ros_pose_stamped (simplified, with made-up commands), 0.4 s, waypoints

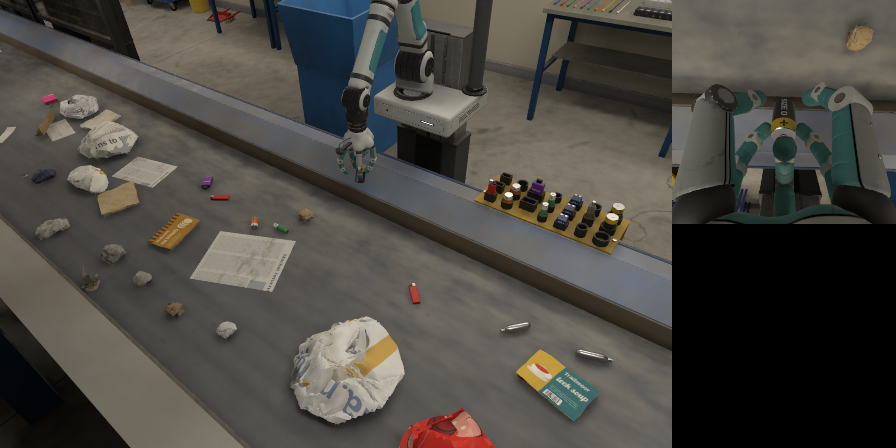R 454 55 239, 0 0 -100, -78 -63 0, 44, tips 0 -47 147, 45 -15 147, 14 18 150, 13 -17 93, -21 -9 150. Base. Camera 1477 933 1189, -53 -53 -66, -65 76 -8
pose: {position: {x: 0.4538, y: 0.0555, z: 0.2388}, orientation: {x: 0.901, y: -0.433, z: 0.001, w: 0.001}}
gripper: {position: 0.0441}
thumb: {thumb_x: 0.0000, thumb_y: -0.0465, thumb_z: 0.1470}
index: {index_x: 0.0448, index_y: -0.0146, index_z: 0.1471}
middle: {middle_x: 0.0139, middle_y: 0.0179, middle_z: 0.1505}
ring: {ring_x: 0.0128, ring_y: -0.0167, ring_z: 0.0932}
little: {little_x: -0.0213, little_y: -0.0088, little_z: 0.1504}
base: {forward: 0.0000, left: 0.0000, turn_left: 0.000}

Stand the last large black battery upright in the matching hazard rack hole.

pose: {position: {x: 0.4102, y: 0.1746, z: 0.2574}, orientation: {x: 0.935, y: -0.354, z: -0.003, w: -0.003}}
gripper: {position: 0.0293}
thumb: {thumb_x: 0.0000, thumb_y: -0.0467, thumb_z: 0.1470}
index: {index_x: 0.0449, index_y: -0.0146, index_z: 0.1471}
middle: {middle_x: 0.0074, middle_y: 0.0117, middle_z: 0.1471}
ring: {ring_x: 0.0126, ring_y: -0.0169, ring_z: 0.0937}
little: {little_x: -0.0139, little_y: -0.0045, little_z: 0.1474}
base: {forward: -0.0001, left: 0.0000, turn_left: 0.000}
